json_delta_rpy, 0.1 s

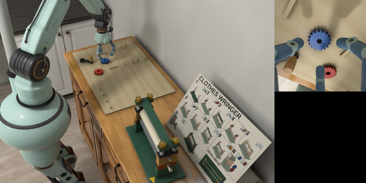R 418 296 67, 0 -1 -100, 12 -99 1, 64, tips 0 -40 147, 34 20 147, -34 20 146. Base. Camera -50 -1070 1061, 33 67 -67, 90 -44 1

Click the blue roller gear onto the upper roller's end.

{"arm": {"position": {"x": -0.2, "y": 1.3, "z": -1.4}}}
